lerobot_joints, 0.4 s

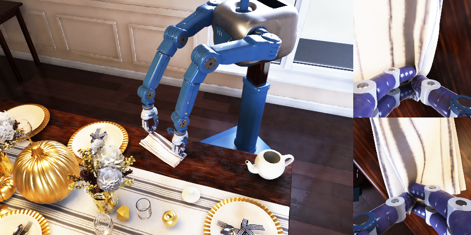R joints 92 -22 49 15 -38 -1, 619 20 50, 3 17 -98, 98 18 6, 0, tips 0 -6 147, 12 5 148, -12 6 148. L joints 101 -3 83 0 -16 24, 542 209 19, 2 1 -100, -93 -35 -2, 0, tips 0 8 147, 12 -5 148, -12 -5 148. Torso joints 822. Camera 1003 1125 1220, -32 -66 -68, -89 46 -2
{"right_j1.pos": 92.0, "right_j2.pos": -21.6, "right_j3.pos": 49.0, "right_j4.pos": 14.9, "right_j5.pos": -37.7, "right_j6.pos": -0.6, "right_grip.pos": 0, "right_thumb_x.pos": 0.0, "right_thumb_y.pos": -5.7, "right_thumb_z.pos": 146.8, "right_index_x.pos": 11.5, "right_index_y.pos": 4.7, "right_index_z.pos": 147.6, "right_middle_x.pos": -11.5, "right_middle_y.pos": 5.8, "right_middle_z.pos": 147.8, "left_j1.pos": 101.1, "left_j2.pos": -2.7, "left_j3.pos": 83.1, "left_j4.pos": -0.4, "left_j5.pos": -15.8, "left_j6.pos": 23.8, "left_grip.pos": 0, "left_thumb_x.pos": 0.0, "left_thumb_y.pos": 7.8, "left_thumb_z.pos": 146.7, "left_index_x.pos": 11.5, "left_index_y.pos": -4.9, "left_index_z.pos": 147.7, "left_middle_x.pos": -11.5, "left_middle_y.pos": -4.5, "left_middle_z.pos": 148.0, "t1.pos": 821.8}

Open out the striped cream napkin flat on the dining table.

{"right_j1.pos": 92.0, "right_j2.pos": -21.6, "right_j3.pos": 48.8, "right_j4.pos": 14.8, "right_j5.pos": -37.8, "right_j6.pos": -0.5, "right_grip.pos": 0, "right_thumb_x.pos": 0.0, "right_thumb_y.pos": 10.1, "right_thumb_z.pos": 138.8, "right_index_x.pos": 11.5, "right_index_y.pos": -7.8, "right_index_z.pos": 141.9, "right_middle_x.pos": -11.5, "right_middle_y.pos": -7.1, "right_middle_z.pos": 142.1, "left_j1.pos": 101.6, "left_j2.pos": -2.6, "left_j3.pos": 83.5, "left_j4.pos": -0.3, "left_j5.pos": -15.9, "left_j6.pos": 23.7, "left_grip.pos": 0, "left_thumb_x.pos": 0.0, "left_thumb_y.pos": -9.2, "left_thumb_z.pos": 138.7, "left_index_x.pos": 11.5, "left_index_y.pos": 8.1, "left_index_z.pos": 141.7, "left_middle_x.pos": -11.5, "left_middle_y.pos": 9.5, "left_middle_z.pos": 141.0, "t1.pos": 821.7}
